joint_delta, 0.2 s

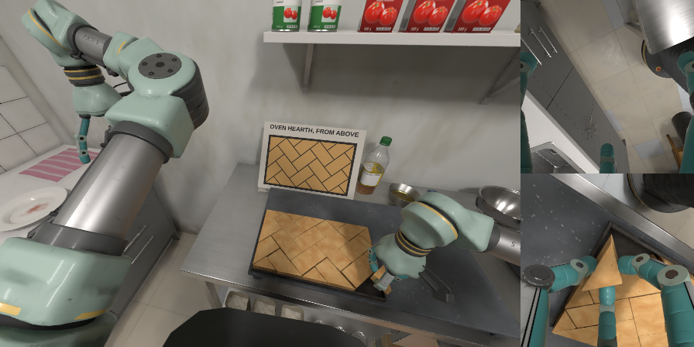R joints 69 60 -74 132 -139 117 125, 365 -269 116, 0 0 -100, 8 100 0, 24, tips 0 -20 147, 17 9 146, -17 10 146. L joints 112 -10 84 80 -64 -129 63, 485 433 379, 0 0 -100, 0 -100 0, 142, tips 0 82 147, 71 -41 147, -71 -41 147. Torso joints 480. Base. Camera 112 11 627, 77 11 -63, 14 -99 0

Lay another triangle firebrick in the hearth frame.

R493500501503493494510485t500510496i492493496m510493495 B500500500
